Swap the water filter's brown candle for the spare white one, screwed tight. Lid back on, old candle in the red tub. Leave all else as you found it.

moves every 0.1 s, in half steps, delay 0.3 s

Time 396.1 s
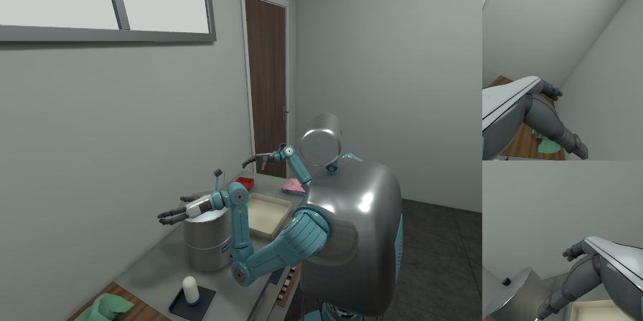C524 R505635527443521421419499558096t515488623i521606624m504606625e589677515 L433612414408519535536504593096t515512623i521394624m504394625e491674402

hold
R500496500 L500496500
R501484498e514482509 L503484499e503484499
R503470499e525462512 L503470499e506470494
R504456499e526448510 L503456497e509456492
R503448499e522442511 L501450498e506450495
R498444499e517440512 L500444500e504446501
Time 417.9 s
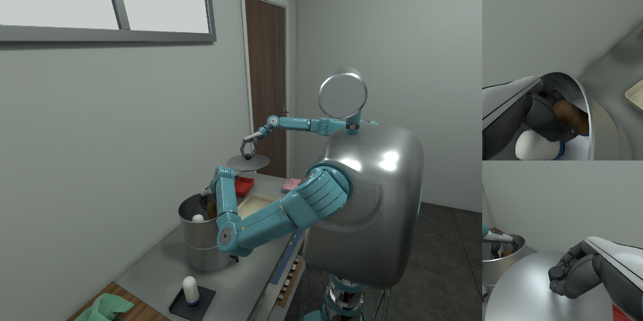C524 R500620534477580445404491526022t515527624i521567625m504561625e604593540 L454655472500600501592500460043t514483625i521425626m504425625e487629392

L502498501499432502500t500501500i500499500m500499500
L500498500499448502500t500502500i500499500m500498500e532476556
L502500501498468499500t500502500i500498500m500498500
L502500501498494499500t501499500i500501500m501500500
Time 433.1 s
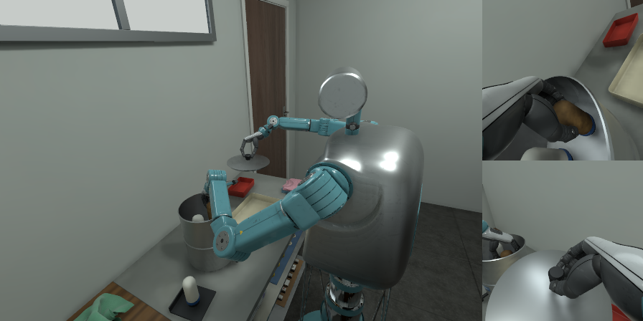C524 R500620534477580445404491526022t515527624i521567625m504560625e604593540 L454654472500600500570500428045t514485624i521424626m505425626e483627385

L500500500497386501500t503474494i500517496m500509498
L502500501498396499500t501488498i500508499m500504499
L499498502499412502500t500501500i500499500m500499500
L500498500499438502500e541472568
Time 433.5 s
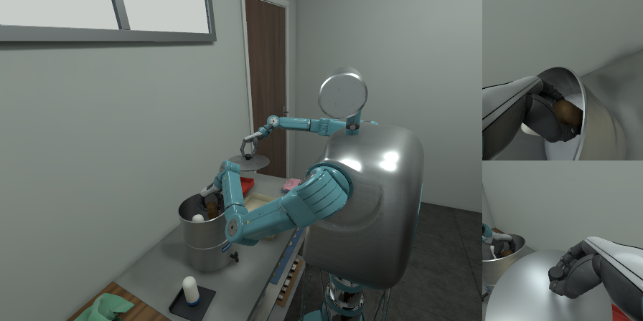C524 R500620534477580445404491526022t515527624i521567625m504560625e604593540 L454654472500600501600500492041t514482624i521426625m504426625e491629401

L502500501498470499500t501502500i500498500m500498500
L502502501498492499500t501501500i500497500m500497500
Lt501503500i500497500m500497500
Lt501508500i500491500m500491500
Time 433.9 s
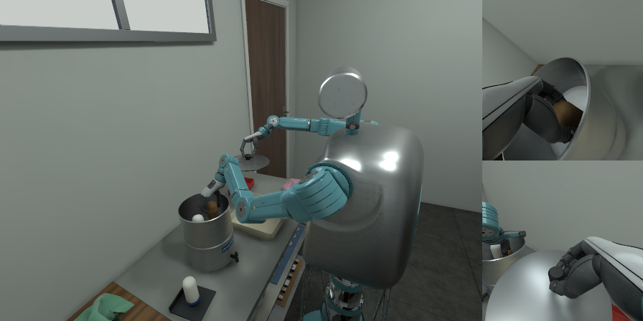C524 R500620534477580445404491526022t515527624i521567625m504560625e604593540 L454654472500600500583500556045t513485624i521424625m504425625e500623418

Lt501506500
L502500501500506500500t501501500i500498500m500498500
L500498500500532500500t500499500i500501500m500500501e477516466
L498498499500562500500m500501500e456526434
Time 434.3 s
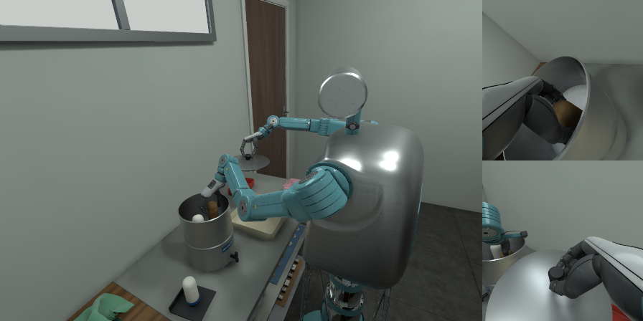C524 R500620534477580445404491526022t515527624i521567625m504560625e604593540 L454654472500600500583500556056t514489624i521418625m504418625e501622419

L499502497500590500500
L501502498501606498500
L503500499501614498500e456520400
L503500499500614500500
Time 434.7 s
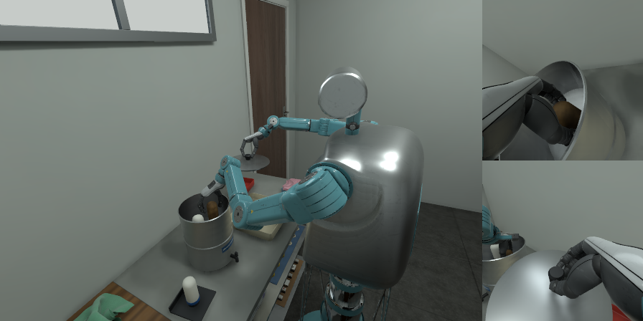C524 R500620534477580444404491526022t515527624i521567625m504560625e604593540 L454654472499600500596501529058t515490624i521417625m504417625e496625413

L501500498500614500500
L500500500501612498500t500497500i500503500m500503500
L500498500503600499500t500495500i500505500m500505500
L498496499503582499500t500495500
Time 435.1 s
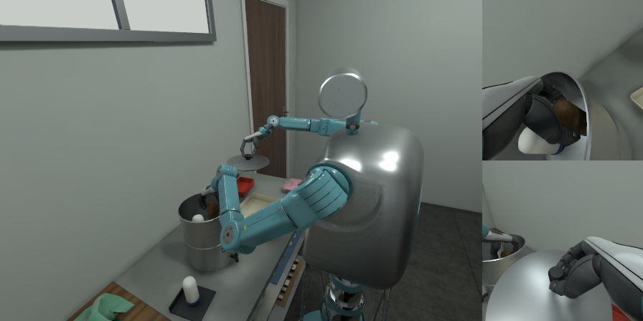C524 R500620534477580445404491526022t515527624i521567625m504560625e604593540 L454655472499600499587500450058t515490624i521417625m504417625e488629393

L497496501503548499500t500495500i500505500m500505500
L497498501503512499500t500496500i500505500m500505500
L500500500501470498500t500496500i500505500m500505500
L500500500500438500500t500501500i500501500m500505500
